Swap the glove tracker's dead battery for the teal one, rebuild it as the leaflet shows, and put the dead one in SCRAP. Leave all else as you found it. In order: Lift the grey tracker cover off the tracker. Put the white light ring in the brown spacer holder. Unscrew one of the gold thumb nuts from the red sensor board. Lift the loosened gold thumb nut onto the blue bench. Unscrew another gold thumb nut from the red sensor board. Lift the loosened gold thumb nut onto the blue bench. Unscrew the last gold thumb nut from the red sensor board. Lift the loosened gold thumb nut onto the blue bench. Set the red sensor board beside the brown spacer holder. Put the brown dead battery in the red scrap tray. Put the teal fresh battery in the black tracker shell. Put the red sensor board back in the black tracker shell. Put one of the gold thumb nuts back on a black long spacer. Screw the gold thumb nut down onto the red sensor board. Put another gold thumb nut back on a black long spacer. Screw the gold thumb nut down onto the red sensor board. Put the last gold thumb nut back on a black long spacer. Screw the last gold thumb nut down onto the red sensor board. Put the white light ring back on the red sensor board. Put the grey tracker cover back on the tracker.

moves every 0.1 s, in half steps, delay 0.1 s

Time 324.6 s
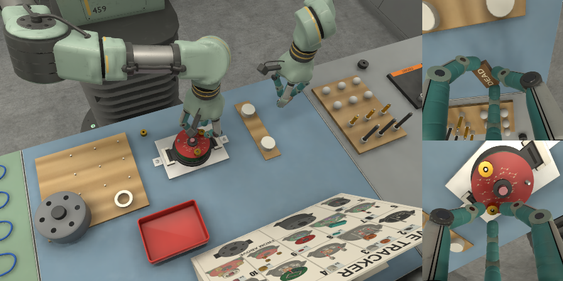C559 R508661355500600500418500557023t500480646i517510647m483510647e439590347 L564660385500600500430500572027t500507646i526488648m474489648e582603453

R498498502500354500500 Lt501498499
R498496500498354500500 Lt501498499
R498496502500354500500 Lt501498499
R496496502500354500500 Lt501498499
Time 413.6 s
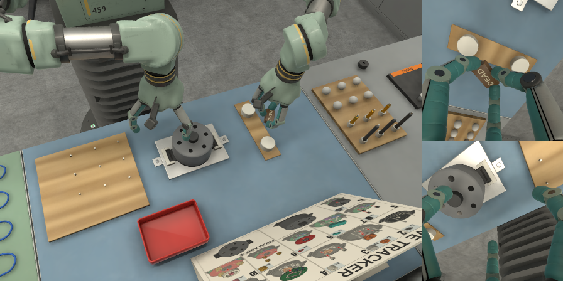C559 R482648352500600500421500561116t500434647i557533647m443533647e416582339 L548656364492600501402492517027t500507645i527488648m474489648e576603432

R372480516500500500500 L424482403499412512500t501497499
R375480517 L422484403497412512500t501497499
R382482515 L422486403495414510500t501498499
R400484515 L422488403493414509500t501498499
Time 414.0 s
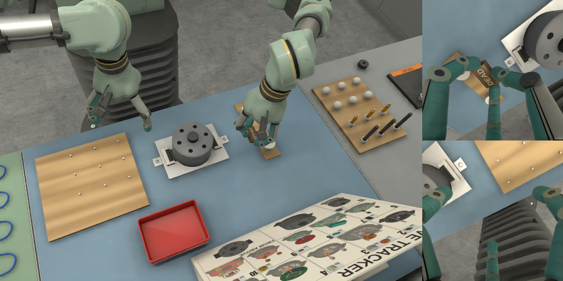C559 R458644355501600499421501561116t500434647i557533647m443533647e390579337 L533653344486599494410485460026t500506646i527488648m474489648e565608412

R424488512 L422492403493414509500t501498499
R453492507 L422496403491412509500t501497499
R477496504 L422498403489412507500t501497499
L422500403489412505500t501497498
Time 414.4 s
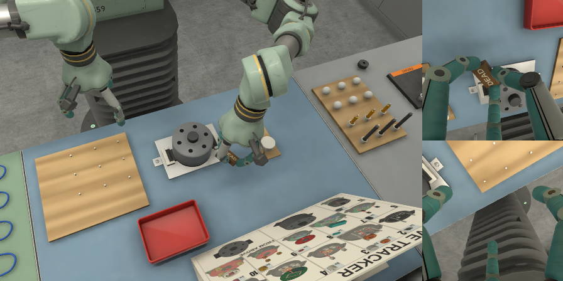C559 R448643356500600499421501561116t500434647i557533647m443533647e380579337 L520652326487598483443478421026t500506646i527488648m474489648e554612399

L422502403487414505500t501498498
L422506403488414503500t501498498
L422508403488414503500t501498499e389488428
Re502502500 L423506407488416501500t501498499e378470433
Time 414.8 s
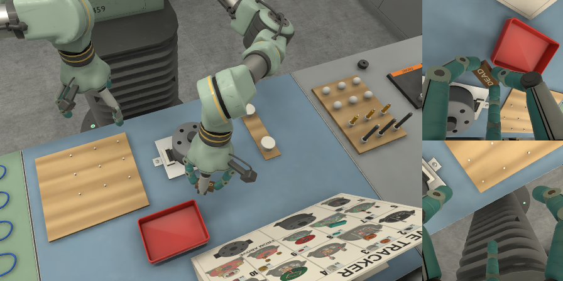C559 R448643356500600500421500561116t500434647i557533647m443533647e381579337 L506654308497596472490472404026t500507645i527488648m474489648e537613387

Re502502500 L427504412488420499500t501498499e368462440
L439502427490432497500t501497499e368470452
L456500445492450497500t501497499e383482463
L475498467494468497500t501498499e418492479
